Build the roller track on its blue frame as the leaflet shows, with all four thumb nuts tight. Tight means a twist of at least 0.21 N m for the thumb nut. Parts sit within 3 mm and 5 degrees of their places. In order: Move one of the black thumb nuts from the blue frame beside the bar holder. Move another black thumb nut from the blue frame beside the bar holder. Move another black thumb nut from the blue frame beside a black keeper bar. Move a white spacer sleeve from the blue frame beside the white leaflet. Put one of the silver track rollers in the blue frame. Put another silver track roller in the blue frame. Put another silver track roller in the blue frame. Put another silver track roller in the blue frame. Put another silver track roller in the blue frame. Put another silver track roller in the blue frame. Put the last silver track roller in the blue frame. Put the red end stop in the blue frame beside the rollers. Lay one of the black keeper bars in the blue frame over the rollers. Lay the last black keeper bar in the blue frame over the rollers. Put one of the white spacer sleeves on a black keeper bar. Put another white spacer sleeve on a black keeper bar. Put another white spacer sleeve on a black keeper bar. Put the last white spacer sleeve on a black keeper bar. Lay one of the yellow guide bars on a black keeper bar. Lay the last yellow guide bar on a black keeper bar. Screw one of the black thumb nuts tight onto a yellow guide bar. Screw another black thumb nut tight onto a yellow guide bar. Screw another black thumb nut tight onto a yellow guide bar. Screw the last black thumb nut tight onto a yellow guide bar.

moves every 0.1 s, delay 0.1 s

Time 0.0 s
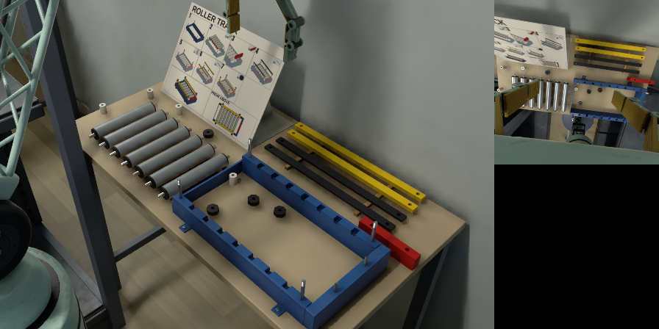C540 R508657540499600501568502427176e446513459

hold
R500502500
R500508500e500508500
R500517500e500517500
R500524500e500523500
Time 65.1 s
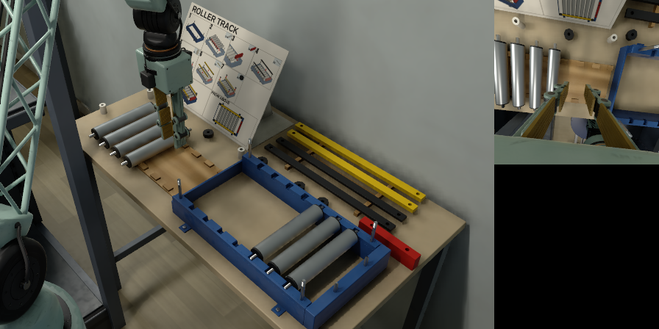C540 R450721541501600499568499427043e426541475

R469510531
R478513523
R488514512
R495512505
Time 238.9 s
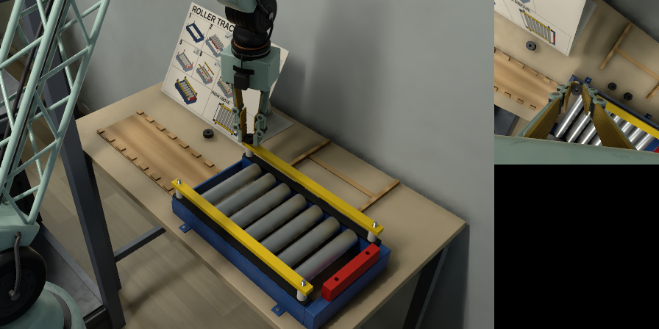C540 R502714530498600500588502452029e452544466

R501500501500542500500
R501500501500542500500
R500500501500542500500
R500500501500542500500
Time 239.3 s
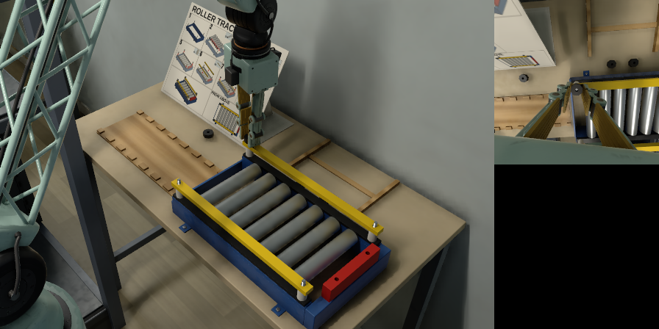C540 R502714530499600501537502407029e452544466

R500500501500542500500
R501500501500541500500
R501500501500542500500
R501500501500542500500
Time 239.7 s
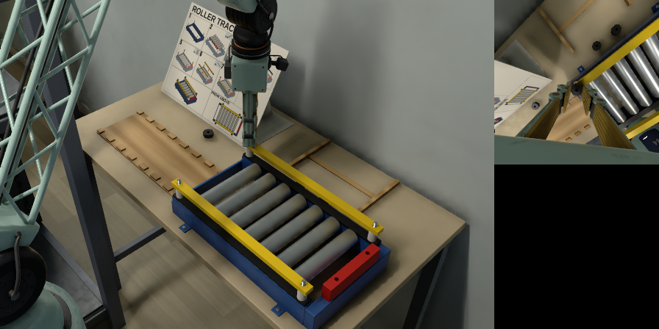C540 R503714530500600502485502401029e452544466

R501500501500542500500
R501500500500542500500
R501500500500542500500
R501500500500541500500
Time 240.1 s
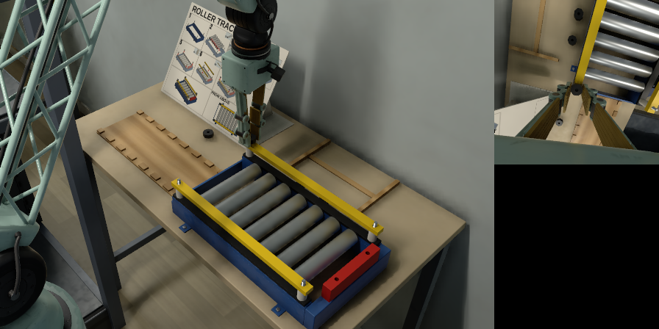C540 R503714530501600502430502428029e452544466

R500500500500542500500
R500500500500542500500
R500500500500542500500
R500501500500541500500
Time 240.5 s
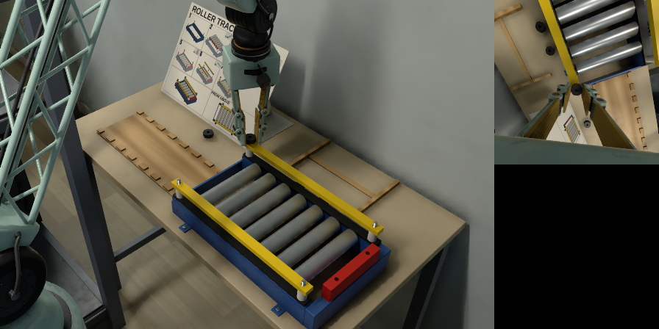C540 R503714530502600501401502489029e452544466

R500501500500542500515
R500501500500533500509
R501501500500519500500
R501501500500508500500
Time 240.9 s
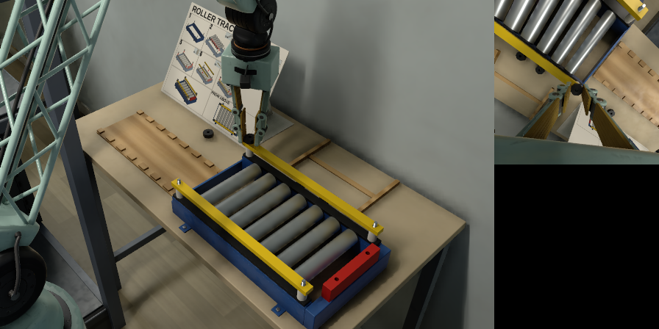C540 R503714530502600500406502533034e452544466

hold
hold
hold
hold
R500500500500483500500
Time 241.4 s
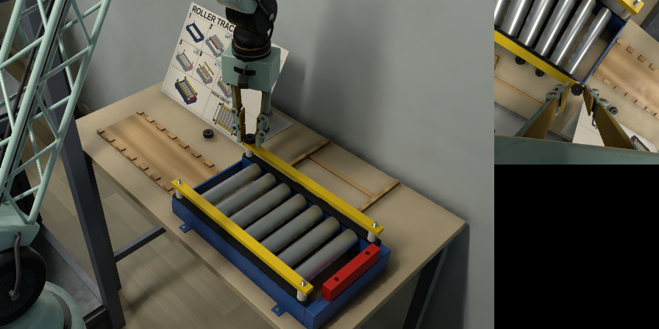C540 R503715530502600500407502537038e452544466

R500500500500466500500
R500500500500458500500
R500500500500457500500
R500500500500458500500
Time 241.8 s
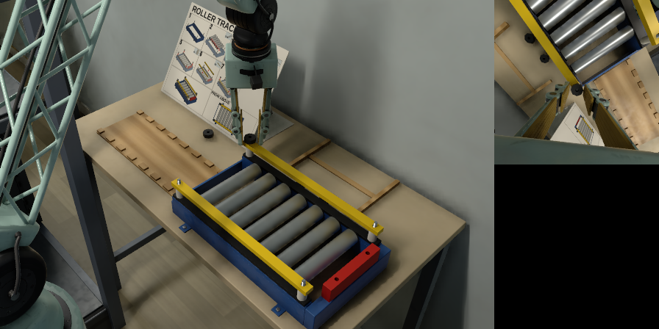C540 R503715530502600501400502491038e452545466

R500500500500458500500
R500500500500458500500
R500500500500458500500
R500500500500458500500
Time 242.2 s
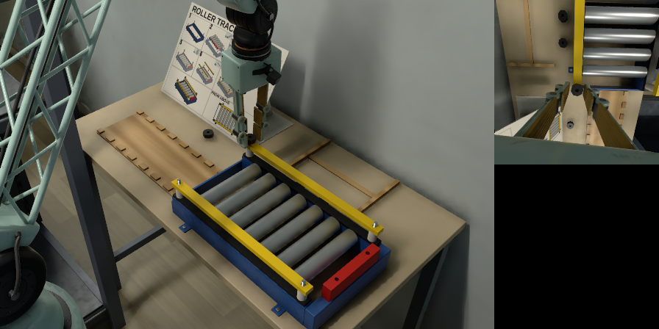C540 R503715530501600502429502429038e452545466

R500500500500458500500
R500500500500458500500
R500500500500458500500
R500500500500458500500
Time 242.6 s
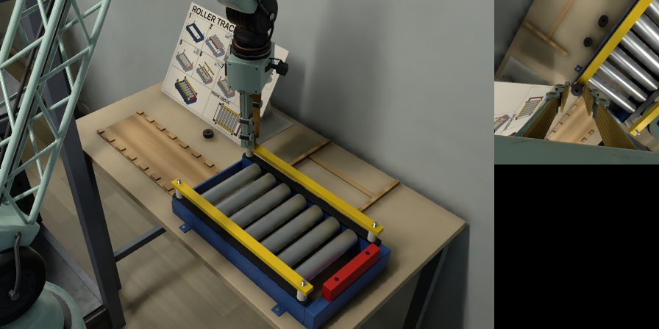C540 R503715531500600502484502401038e452545466

R500500500500459500500
R500500500500458500500
R500499500500458500500
R500499500500458500500
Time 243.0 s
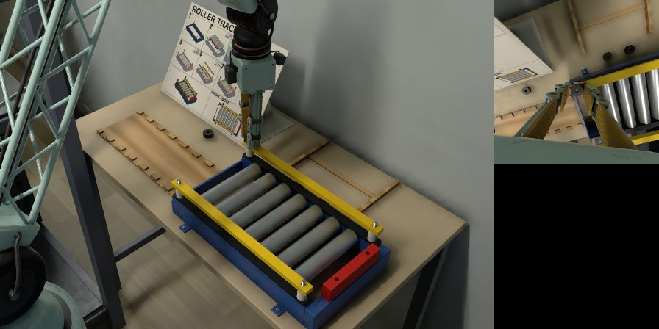C540 R503715531499600502537502407038e452545466

R500500500500459499500
R500501500500459500500
R499500500500458500500
R500500500500458500500
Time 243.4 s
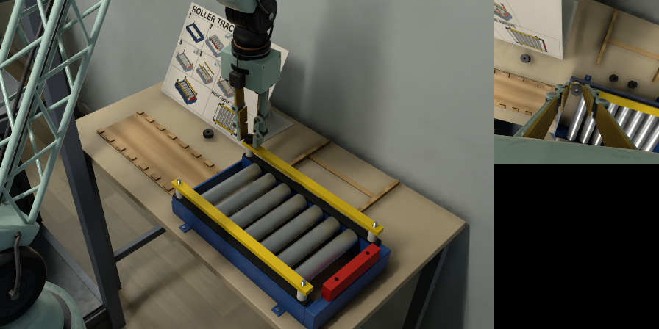C540 R503714531498600501583502445038e452545466

R500500500500458500500
R501500500500458500500
R500500500500458500500
R499500500500458500500
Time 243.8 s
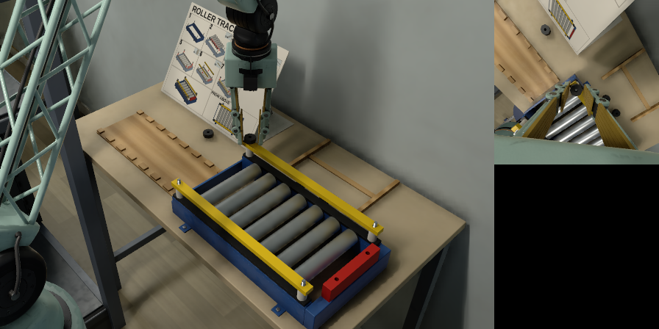C540 R503714531498600500600502504038e452545466

R500500500500459500500
R500500500500459500500
R500499500500458500500
R500500500500458500500
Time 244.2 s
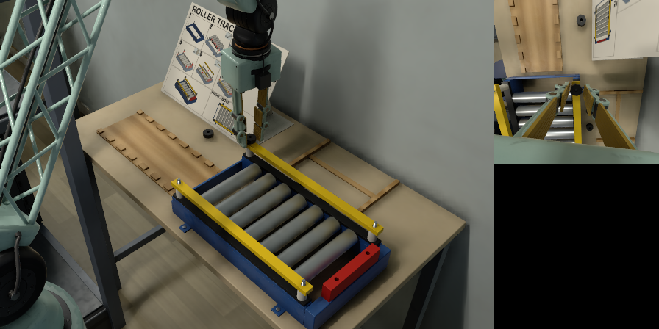C540 R502714530499600499580502560038e452545466

R500500500500458500500
R500501500500459500483
R500500500500469500500
R500500500500483500500
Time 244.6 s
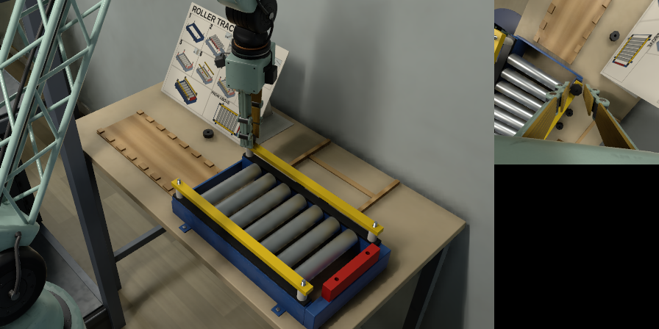C540 R502714530500600498528502596037e452545466

R500500500500494500500
hold
R500500500500500500500
hold
R500499500500500500490
